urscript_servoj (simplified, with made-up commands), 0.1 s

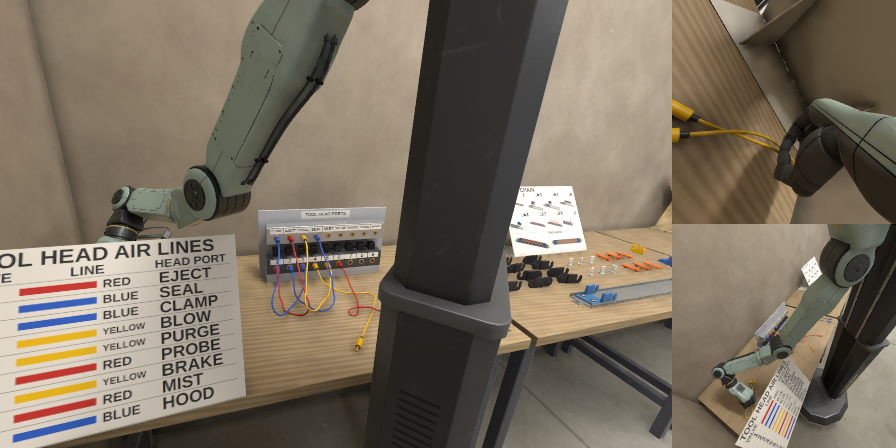R joints 5 29 52 37 -104 -155, 586 87 46, 23 33 -91, -82 58 0, 0, tips 22 48 130, 26 63 131, 8 54 76, -13 52 67. Torso joints 771. Base. Camera -135 386 491, 41 -85 -32, -89 -45 6
servoj([0.0803, 0.5124, 0.9129, 0.6492, -1.8154, -2.7138])
rq_move(255)
set_thumb([0.022, 0.048, 0.130])
set_index([0.026, 0.063, 0.131])
set_middle([0.008, 0.054, 0.076])
set_ring([-0.013, 0.052, 0.067])
set_torso([0.771])
set_base([0.000, 0.000, 0.0000])

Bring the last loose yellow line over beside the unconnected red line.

servoj([0.0803, 0.5160, 0.8932, 0.6467, -1.8021, -2.7240])
set_thumb([0.024, 0.058, 0.125])
set_index([0.027, 0.054, 0.126])
set_torso([0.790])
set_base([0.000, 0.000, -0.0002])
